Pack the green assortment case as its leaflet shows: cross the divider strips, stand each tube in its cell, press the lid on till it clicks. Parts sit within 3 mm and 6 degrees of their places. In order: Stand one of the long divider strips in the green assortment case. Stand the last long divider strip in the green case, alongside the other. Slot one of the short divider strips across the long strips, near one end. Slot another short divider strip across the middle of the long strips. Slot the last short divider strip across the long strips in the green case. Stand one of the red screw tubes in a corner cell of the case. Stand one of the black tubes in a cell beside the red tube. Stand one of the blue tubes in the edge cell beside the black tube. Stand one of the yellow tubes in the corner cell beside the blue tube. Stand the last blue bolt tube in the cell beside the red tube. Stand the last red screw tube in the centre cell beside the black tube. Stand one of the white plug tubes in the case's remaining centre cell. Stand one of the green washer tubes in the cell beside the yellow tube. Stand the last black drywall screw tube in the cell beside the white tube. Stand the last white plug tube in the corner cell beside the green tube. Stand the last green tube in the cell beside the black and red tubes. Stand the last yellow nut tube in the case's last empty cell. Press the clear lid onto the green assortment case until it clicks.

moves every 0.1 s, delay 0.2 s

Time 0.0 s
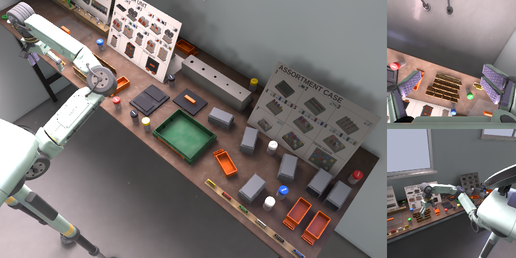C556 R352732481500600500406500535120e423705437

hold
B502503495
B509509484
B518518467
B527526452
B534532440
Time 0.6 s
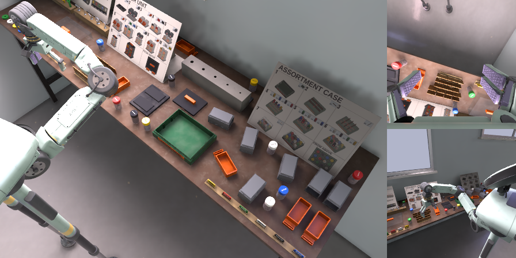C556 R355731483500600500408500538120e424705437

B537535435
B537536434
B535534437
B530529446
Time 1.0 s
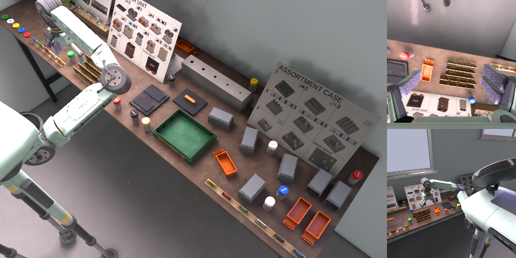C556 R376732497500600500415500553120e435705439

B523522458
B515514473
hold
hold
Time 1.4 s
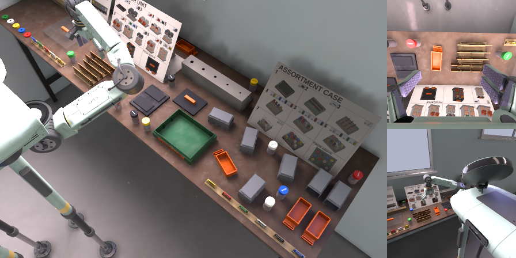C556 R395732506500600500424500565120e445705440

hold
hold
hold
hold
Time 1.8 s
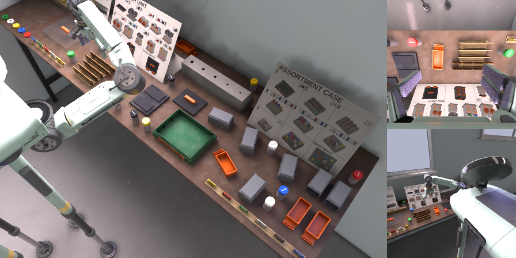C556 R396732506500600500424500565120e447705440

R499502503500504500460e498491497
R498506508500510500460e495483496
R497510514500517500460e494485500
R496513518500522500460
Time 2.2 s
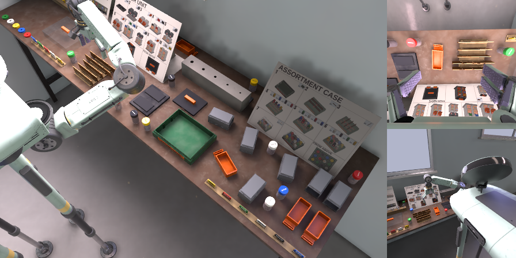C556 R396732507500600500427500568119e447704439

R495515522500526500460
R495516524501529500460
R494515524501530500460e492503517
R493516525501530500460e491506519
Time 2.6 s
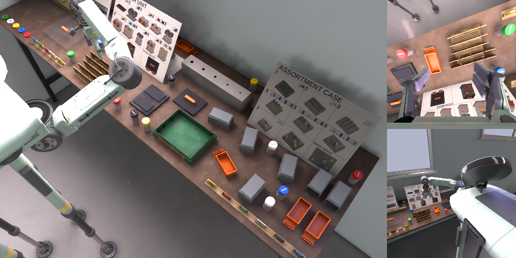C556 R394738515500600499453501588088e443699442

R494518525500529500460
R495519524500530500460
R495520522501531500463
R495521520501530500500
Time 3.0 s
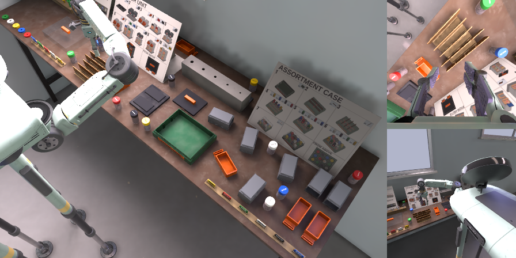C556 R391746526500600499499501600047e438701451

R496523517501530500500
R496524515501529500500
R497524512501527500500
R498522510500525500500
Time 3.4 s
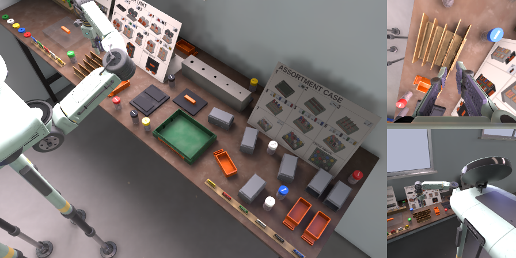C556 R390754532500600500536500593019e436702455

R499517506500519500500
R499512504501513500500
R500506502
hold
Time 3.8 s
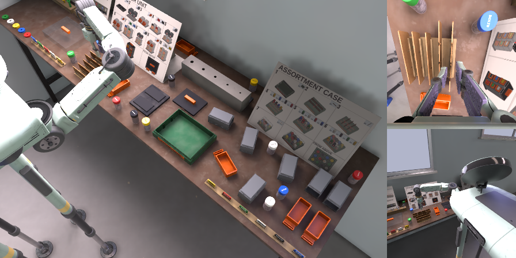C556 R389762536500600499563500577019e434704458

R501500500500500500500
hold
R500501500
R498508499
R497516499500501500500
R497521499
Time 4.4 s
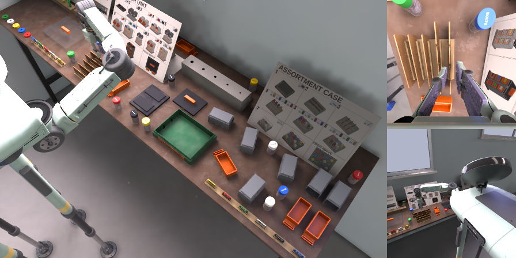C556 R389763537500600500566500575019e434705458

R498522500500500500481
R499518500
R500513500
hold
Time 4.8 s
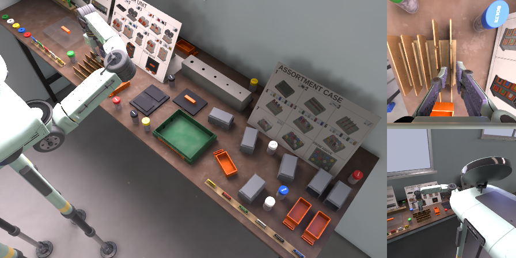C556 R388771536500600500567500575018e435708459

R500502500
hold
hold
hold
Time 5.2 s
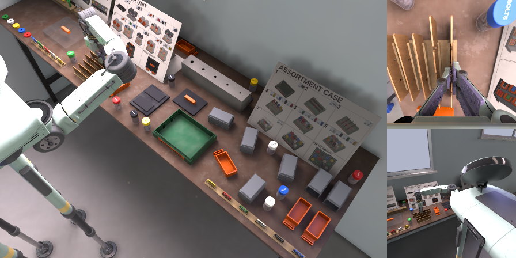C556 R388774536500600500566500575002e435709459

R500500500
R500495500
R500488500
R500480500
R500476500
R500471500
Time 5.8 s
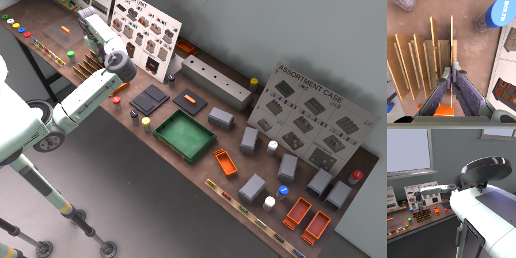C556 R388772536500600500566500575002e435708459

R500468501
R500473501
R499482500
R500492500
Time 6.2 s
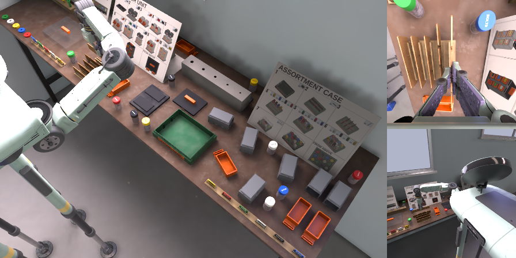C556 R388760536500600500566500575002e433703458

R500497500
hold
hold
R507496494
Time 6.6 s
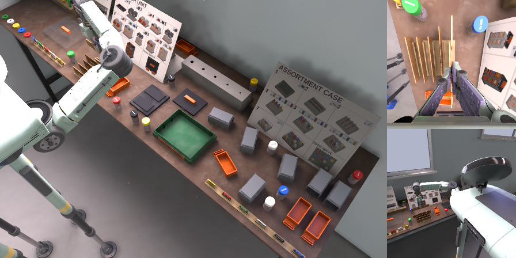C556 R388755536500600500566500575002e432701458

R515491486
R526487475
R534487466
R542491459
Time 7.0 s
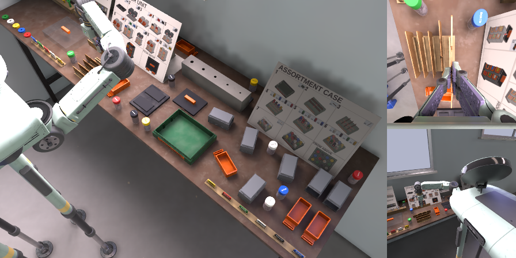C556 R391753533500600501566499575002e434700455

R547497455
R549500453
R551500452
R549500452
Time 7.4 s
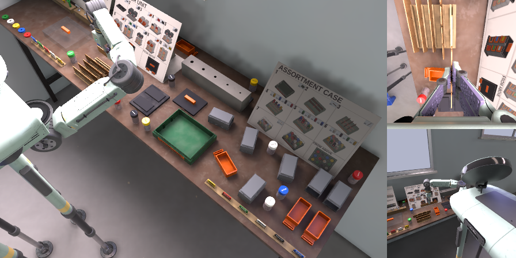C556 R409750516500600501566499575002e445698437

R548501453
R549501452499499500500
R548501453
R548501453
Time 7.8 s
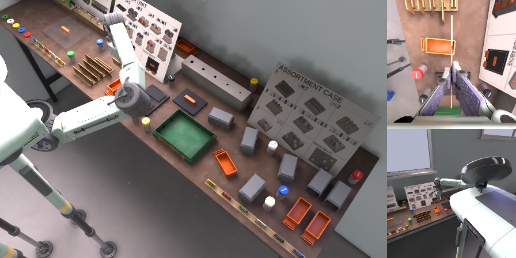C556 R429750497500600501566499575002e453701413

R547501452
R548501451
R549500452
R550500454
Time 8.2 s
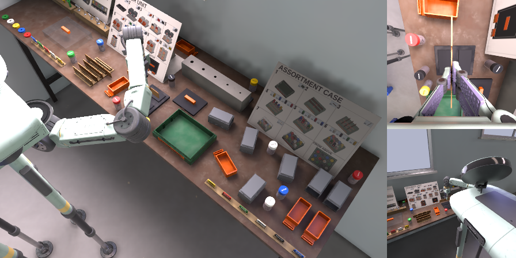C556 R449751477500600501566500575002e455705391

R550499454
R551499452e487496467
R550501453e485490471
R543508459
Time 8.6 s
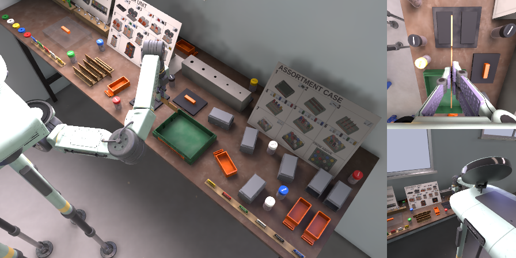C556 R470750458499600500566500575002e452709374

R535517467
R523521478
R513520488
R505513496
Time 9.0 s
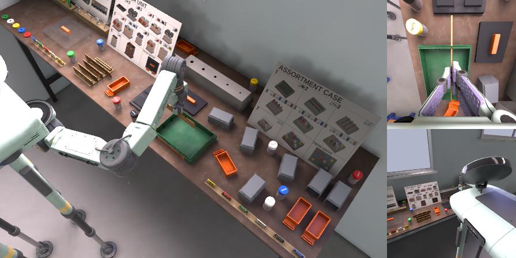C556 R487755442499600500566500575002e448709363

hold
R500500500500499500500
hold
R500500500500500500500
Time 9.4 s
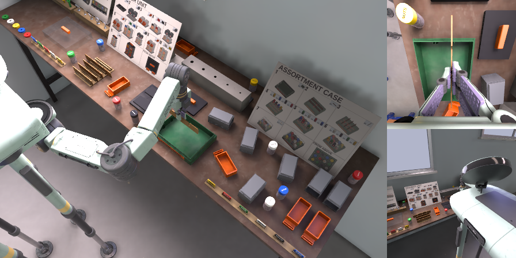C556 R489759441500600500566500575002e448712361

R501501500
R506502497
R512504492
R517505489500501500500
R518506488
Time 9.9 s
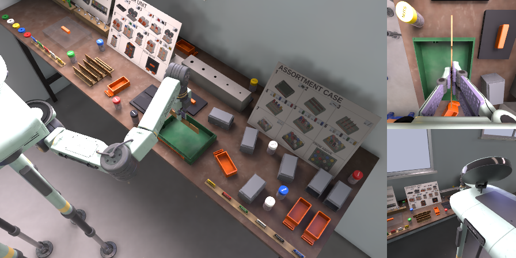C556 R490759440500600500565500576002e448713361

R517507488
R514509490
R508511494
R503511498
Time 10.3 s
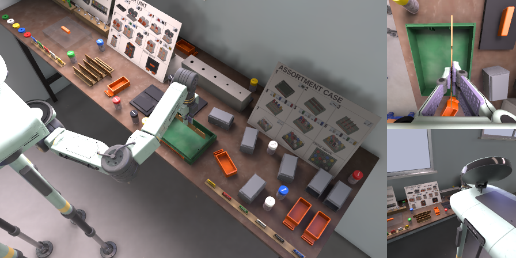C556 R497762436500600500566500575002e448714361

R500510500
R499510500
R499512500
R499512500
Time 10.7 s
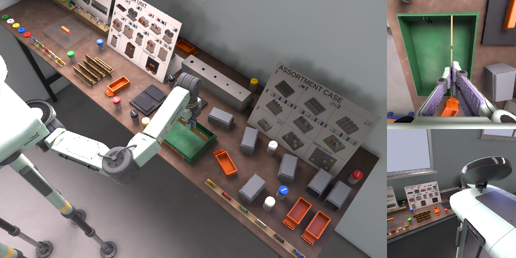C556 R499766434501600499566500575002e448716360

hold
hold
hold
R500493499
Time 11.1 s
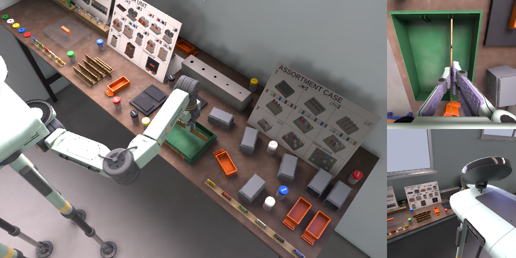C556 R499769434501600499566500575002e448718360

R500484499
R500477500
R501476501
R503480500500503500500
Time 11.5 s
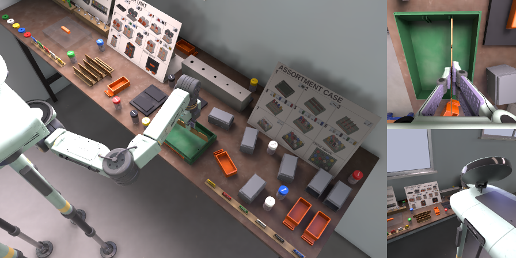C556 R499767434500600500566500575002e448717360

R505486499500506500500
R508493497500511500500
R512497497500516500500
R514500496500519500500
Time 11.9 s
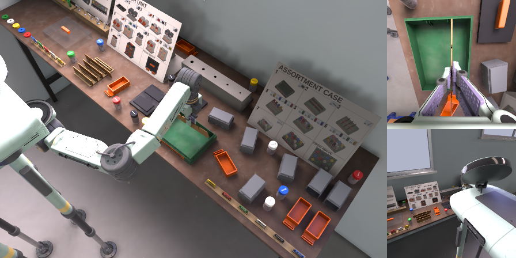C556 R500758434500600500569500572002e448713361

R515500496500520500500
R515500495500519499500
R514500496500519499500
R510502497500515500500
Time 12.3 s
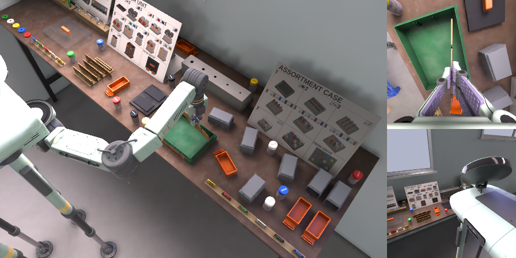C556 R505758432500600500585500553002e449712364

R507505499500511500500
R504510499
R502514500
R501514500500500500500
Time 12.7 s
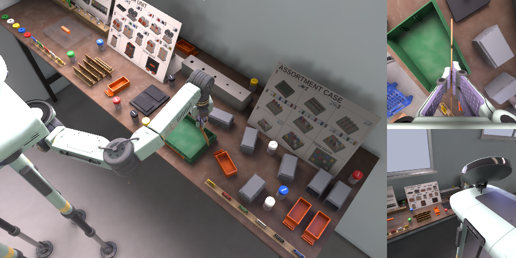C556 R510759431500600500594500534002e450712365

R501512500
R500512500
R500513500
R500509501
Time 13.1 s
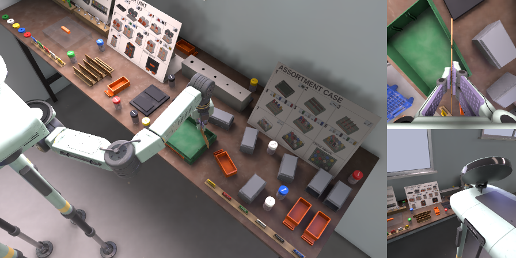C556 R510763431500600501595500532002e450714365

R499504501
R499498501
R498491502
R494488504499496500500
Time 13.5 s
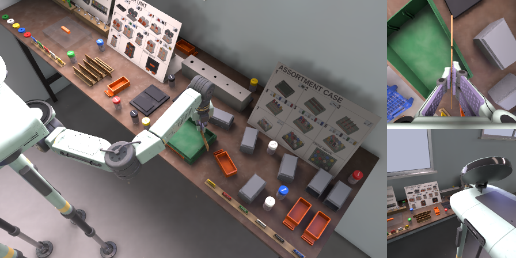C556 R510765431500600501595500532002e450715364

R489490506500491500500
R482495510500486500500
R478497513500483500500
R475497514500481500500
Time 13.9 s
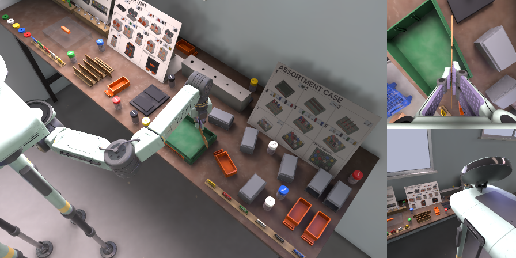C556 R508762433500600500593500538002e450713365

R475497513500481501500
R476497512500482501500
R478498512500483501500
R482498509500487500500
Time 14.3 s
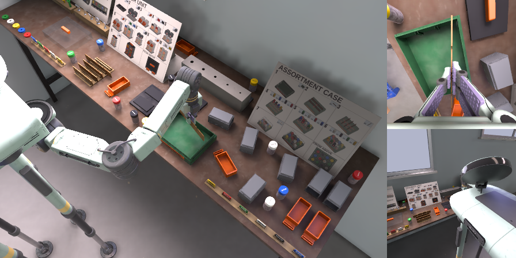C556 R498760438501600500580500560002e449712363

R488499506500491500500
R494499503
R498500502500498501500
hold
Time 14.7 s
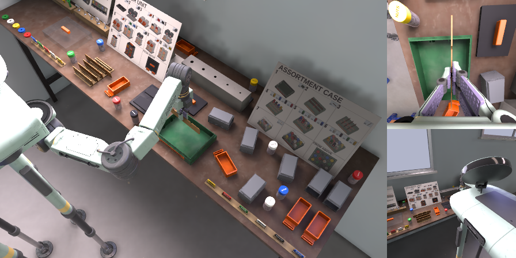C556 R491759441501600500567500574002e448712363

hold
R506502494
R513504488500499500500
R517506484
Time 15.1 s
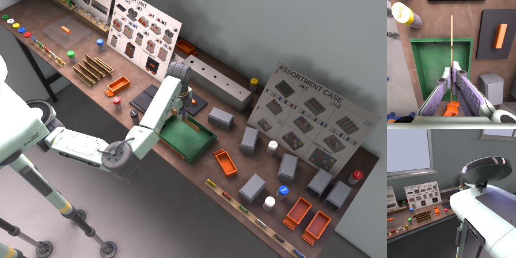C556 R490759442500600500566500575002e449712363

R516507485500499500500
R510509490500499499500
R504511495
R501512498
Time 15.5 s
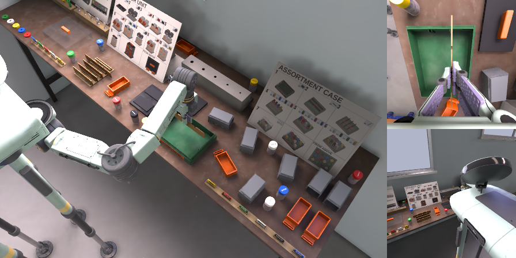C556 R496762436499600500565501576002e448714361

R500511499
R500510500
R500509501
R500506500
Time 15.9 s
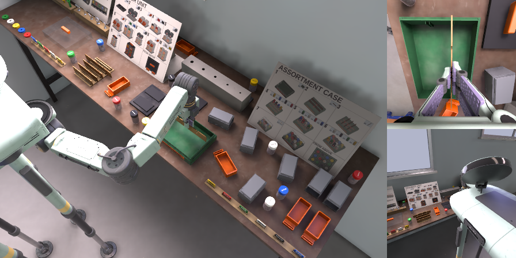C556 R497766435500600500565500576002e448716360

hold
R500500500
hold
hold
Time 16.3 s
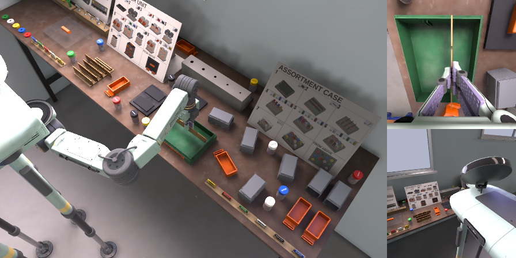C556 R497769435500600500565500576002e448718360

R500504500
R500508500
R500511500
R500510500
R500509500
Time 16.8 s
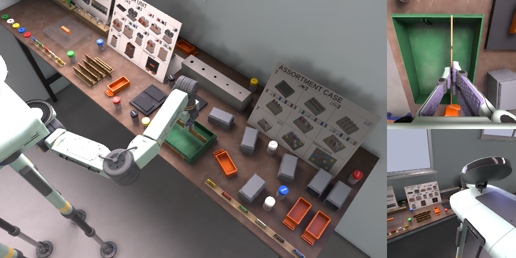C556 R497771435500600500565500576002e448718360

R500507500
hold
hold
hold
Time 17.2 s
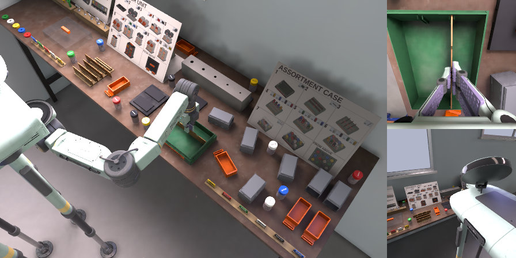C556 R497774435500600500565500576002e449720359

R500500500500500500514
R500499500500500500507
hold
hold
hold
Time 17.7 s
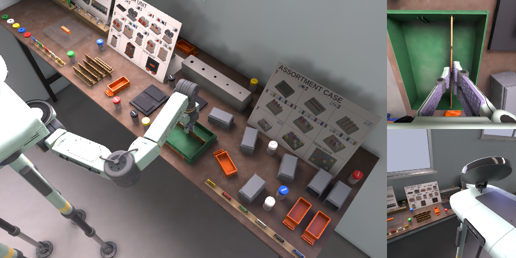C556 R497774435500600500565500576010e449720359

R500497500
R500489500
R499478500500500500506
R499466501
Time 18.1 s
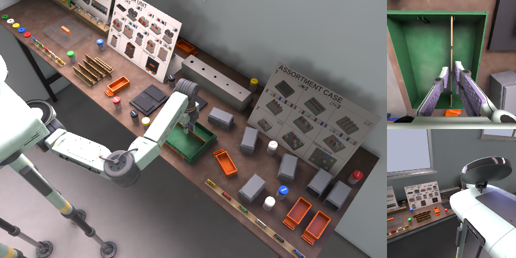C556 R497773435500600500565500576013e449720359

R496457503
R484454514
R469460526
R456474537
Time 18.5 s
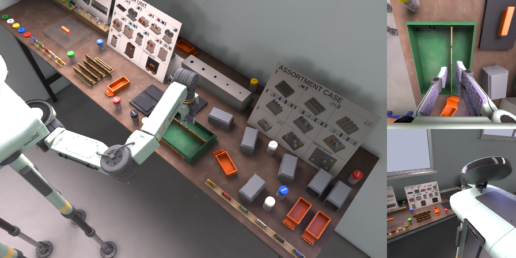C556 R496758436500600500565500576019e448714361

R449489542
R446498545
R446500545500501501500
R446500544
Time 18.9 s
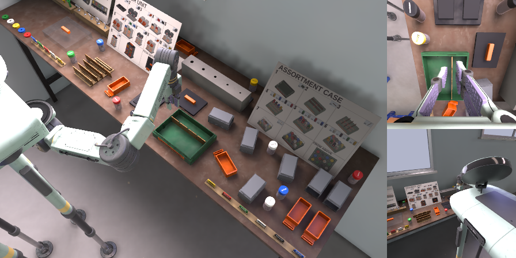C556 R478749451501600500565500576019e448706366

R447500544
R446501546
R448501547
R449502547
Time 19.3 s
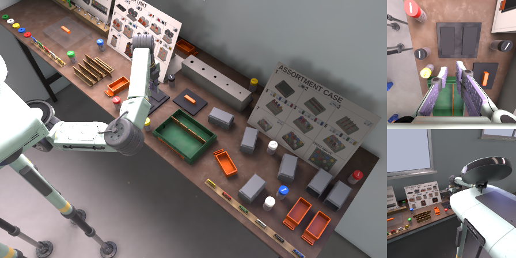C556 R456749469501600499565500576019e451702378

R449501548e508503553
R450500546e505505555
R448498547e499500557
R449498546501501500500
